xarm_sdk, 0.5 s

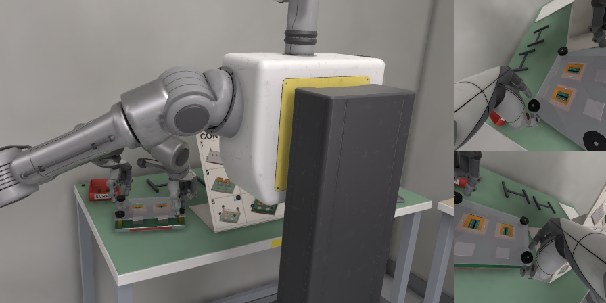R 402 112 63, 0 0 -100, 73 -68 0, 26, tips 14 22 134, 17 80 135, 6 47 80, -11 43 71. L 559 241 62, 0 -1 -100, -62 78 0, 26, tips 14 -21 134, 17 -79 136, 7 -47 80, -11 -44 71. Base. Camera -638 564 589, 83 -48 -30, -49 -87 4
right.set_servo_cartesian([401.6, 112.2, 63.2, 179.9, 0.0, 46.8])
right.set_gripper_position(209)
right.move_thumb(13.8, 21.5, 134.1)
right.move_index(16.5, 80.0, 135.3)
right.move_middle(6.4, 46.5, 80.0)
right.move_ring(-10.7, 43.5, 71.1)
left.set_servo_cartesian([558.7, 241.1, 62.5, -179.8, -0.4, -141.4])
left.set_gripper_position(210)
left.move_thumb(13.8, -21.5, 134.4)
left.move_index(16.6, -79.3, 135.8)
left.move_middle(6.6, -47.3, 80.1)
left.move_ring(-10.9, -43.6, 71.0)
base.move(0.0, 0.0, 0.0)

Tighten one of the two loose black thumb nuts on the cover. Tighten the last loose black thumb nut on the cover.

right.set_servo_cartesian([402.2, 111.8, 61.7, 180.0, 0.1, 75.9])
right.set_gripper_position(178)
right.move_thumb(13.8, 26.2, 133.6)
right.move_index(16.5, 75.7, 134.8)
right.move_middle(6.4, 47.0, 79.1)
right.move_ring(-10.6, 43.5, 70.1)
left.set_servo_cartesian([558.3, 240.4, 60.1, -179.9, 0.1, -121.8])
left.set_gripper_position(138)
left.move_thumb(14.3, -26.5, 133.9)
left.move_index(16.6, -74.8, 135.3)
left.move_middle(6.5, -47.3, 80.2)
